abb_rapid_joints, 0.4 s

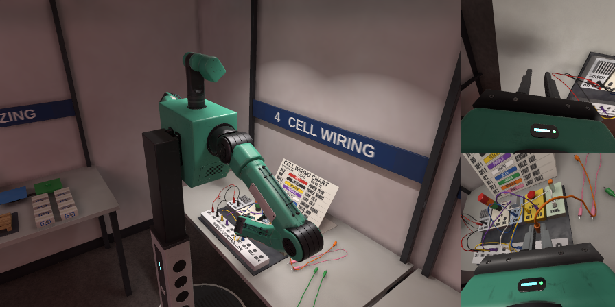R joints -3 68 -83 133 -55 -57 117, 245 -229 169, 74 26 -62, 10 -95 -28, 12. L joints 74 75 -110 108 73 -58 39, 443 449 192, 0 0 -100, 0 -100 0, 27. Torso joints 879. Base. Camera -509 -1103 1089, 50 76 -42, 83 -55 -1
T_ROB_R: MoveAbsJ [-2.6,67.7,-83.3,133.3,-54.8,-57.0,117.4], vmax, fine, tool0;
T_ROB_R: g_MoveTo 11.7;
T_ROB_L: MoveAbsJ [74.4,74.8,-110.2,108.4,73.0,-58.4,39.3], vmax, fine, tool0;
T_ROB_L: g_MoveTo 26.7;
Set_torso [879.4];
Set_base [0.0,0.0,0.0];

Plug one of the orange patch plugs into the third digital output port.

T_ROB_R: MoveAbsJ [-7.5,57.9,-88.1,123.5,-67.7,-65.4,104.1], vmax, fine, tool0;
T_ROB_R: g_MoveTo 0.4;
T_ROB_L: MoveAbsJ [74.4,74.6,-110.2,108.2,73.0,-58.3,39.2], vmax, fine, tool0;
Set_base [-0.1,0.1,0.0];
